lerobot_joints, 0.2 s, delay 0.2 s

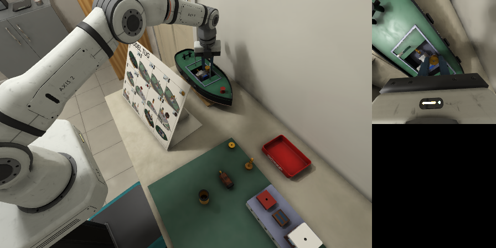R joints -12 70 49 0 61 143, 774 158 104, 0 1 -100, 75 -66 0, 23. Torso joints 604. Base. Camera 307 -386 675, 28 50 -82, 79 -60 -10
{"j1.pos": -12.4, "j2.pos": 70.1, "j3.pos": 49.1, "j4.pos": 0.3, "j5.pos": 60.7, "j6.pos": 143.2, "grip.pos": 21, "t1.pos": 604.1, "forward.pos": 0.0, "left.pos": 0.0, "turn_left.pos": 0.0}

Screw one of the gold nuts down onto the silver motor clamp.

{"j1.pos": -12.5, "j2.pos": 70.1, "j3.pos": 49.2, "j4.pos": 0.2, "j5.pos": 60.6, "j6.pos": 150.5, "grip.pos": 35, "t1.pos": 604.1, "forward.pos": 0.2, "left.pos": 0.0, "turn_left.pos": 0.0}
